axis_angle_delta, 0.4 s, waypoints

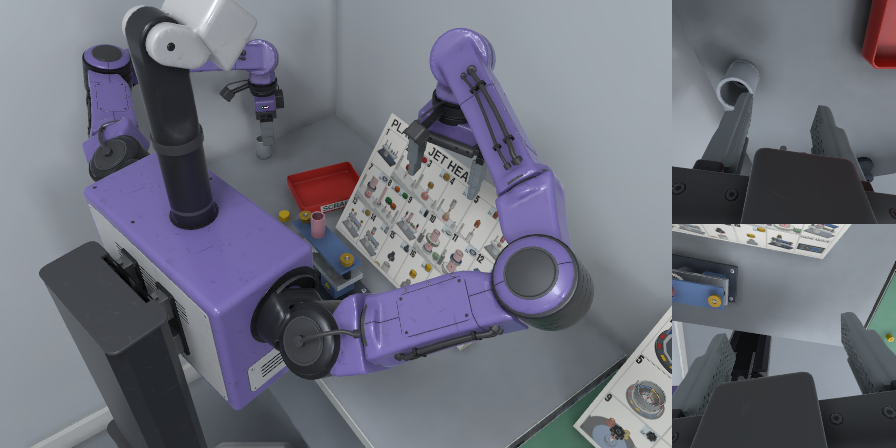R 400 -181 383, 0 0 -100, 19 -98 0, 94. L 512 420 107, -1 0 -100, -58 -81 1, 52. Base. Camera -257 -594 1014, 51 51 -70, 71 -71 0

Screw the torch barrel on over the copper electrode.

right position: 0.0 0.0 0.0
left position: 1.8 4.7 -1.9; rotation: 0.03 -0.03 1.00 11.9
base: 0.0 0.0 0.0
